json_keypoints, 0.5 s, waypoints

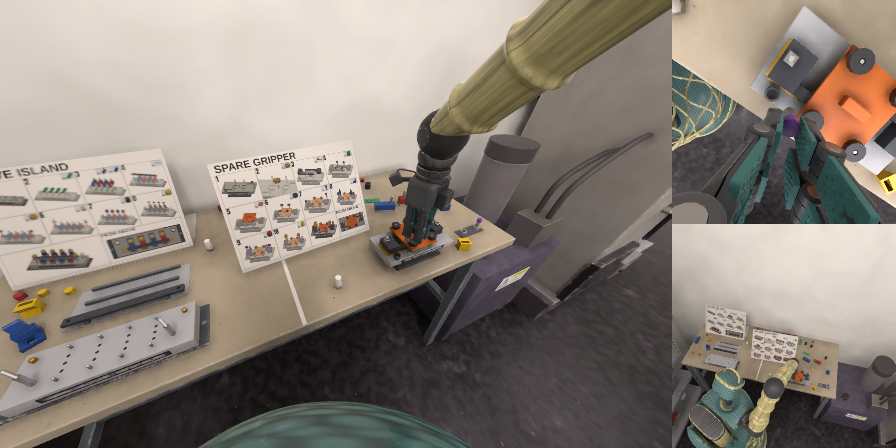R 554 -190 145, 0 -1 -100, 69 -72 1, 13. Base. Camera 135 0 502, 78 1 -63, 1 -100 0
{"arm": {"points": [553.0, -188.2, 265.5, 542.1, -177.6, 145.3, 565.2, -201.7, 145.7]}, "base": [0.0, 0.0, 0.000]}

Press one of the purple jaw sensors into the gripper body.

{"arm": {"points": [543.3, -170.1, 235.1, 536.3, -163.2, 115.1, 550.2, -177.6, 115.2]}, "base": [0.0, 0.1, 0.000]}
